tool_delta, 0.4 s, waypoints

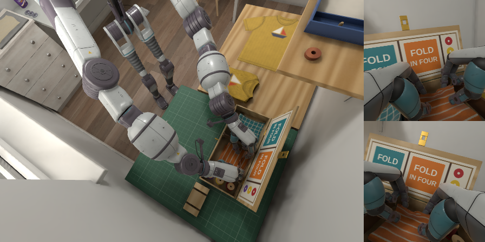R 100 827 57, 42 90 14, 82 -31 -48, 10, tips 21 37 153, 23 80 155, 9 54 93. L 140 826 124, 1 85 -53, -82 31 48, 10, tips 21 -37 153, 23 -80 155, 9 -54 93. Base. Camera 1666, -16 93 33, 99 17 0

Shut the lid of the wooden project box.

R519506456501497500501t500499500i500499500m500500500 L508502446499500504499t500500501i500501500m500500501 B500500500
